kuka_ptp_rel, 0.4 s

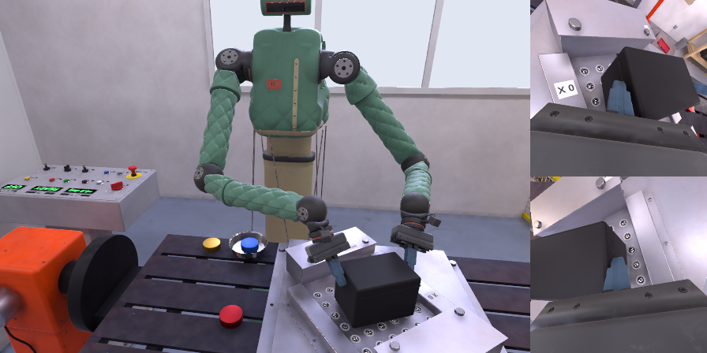R joints 45 5 -59 79 -149 62 31, 859 239 160, 44 43 -78, 49 -85 -19, 0. L joints 3 40 -9 106 -145 45 29, 781 433 156, 80 -17 -58, 1 -95 30, 0. Torso joints 895. Camera 1592 155 793, -90 -15 -41, -16 99 -2

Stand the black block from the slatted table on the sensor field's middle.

R: PTP_REL {A1 0.17, A2 3.12, A3 1.05, A4 2.95, A5 2.06, A6 1.03, A7 -1.07}
R: GRIP(0.1)
L: PTP_REL {A1 -3.44, A2 3.39, A3 2.80, A4 1.69, A5 3.50, A6 -1.30, A7 -0.69}
L: GRIP(0.3)
